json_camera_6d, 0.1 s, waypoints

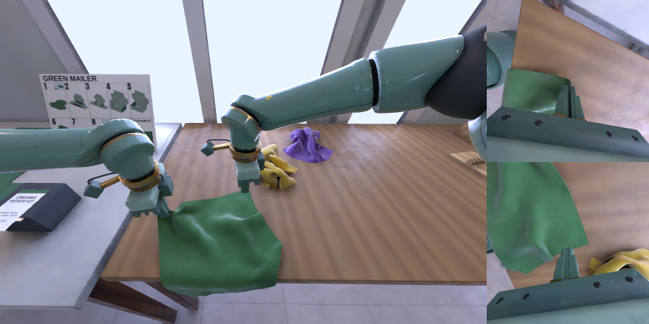R 4 72 457, 0 74 67, -15 -66 74, 0. L -204 128 422, 0 74 67, -17 -66 73, 2. Base. Head 0 42. Camera 433, 0 -74 -67
{"right": {"position": [0.004, 0.072, 0.457], "rotation": [-0.989, 0.103, -0.109, -0.150, -0.659, 0.737], "gripper": 0.000}, "left": {"position": [-0.204, 0.128, 0.422], "rotation": [-0.986, 0.117, -0.123, -0.170, -0.657, 0.735], "gripper": 0.002}, "base": [0.000, 0.000, 0.000], "head": [0.000, 0.732]}

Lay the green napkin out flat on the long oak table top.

{"right": {"position": [0.012, 0.070, 0.497], "rotation": [-0.985, 0.117, -0.126, -0.172, -0.657, 0.734], "gripper": 0.000}, "left": {"position": [-0.204, 0.128, 0.422], "rotation": [-0.984, 0.116, -0.132, -0.176, -0.658, 0.732], "gripper": 0.000}, "base": [0.000, 0.000, 0.000], "head": [0.002, 0.733]}
